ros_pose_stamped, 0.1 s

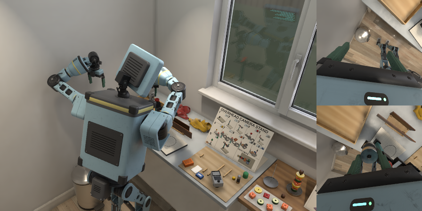R 508 55 323, 0 0 -100, 38 -92 0, 47. L 333 420 405, 0 1 -100, 1 -100 -1, 110. Base. Camera -996 -820 1370, 73 40 -55, 48 -88 0
right_pose: {position: {x: 0.5081, y: 0.0548, z: 0.3234}, orientation: {x: 0.981, y: 0.196, z: 0.000, w: 0.000}}
right_gripper: {position: 0.0472}
left_pose: {position: {x: 0.3328, y: 0.4202, z: 0.4051}, orientation: {x: -1.000, y: -0.003, z: -0.001, w: 0.005}}
left_gripper: {position: 0.1100}
base: {forward: 0.0000, left: 0.0000, turn_left: 0.000}

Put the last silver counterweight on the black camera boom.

right_pose: {position: {x: 0.5076, y: 0.0550, z: 0.3186}, orientation: {x: 0.981, y: 0.196, z: 0.000, w: 0.000}}
right_gripper: {position: 0.0373}
left_pose: {position: {x: 0.3327, y: 0.4203, z: 0.4051}, orientation: {x: -1.000, y: -0.003, z: -0.001, w: 0.005}}
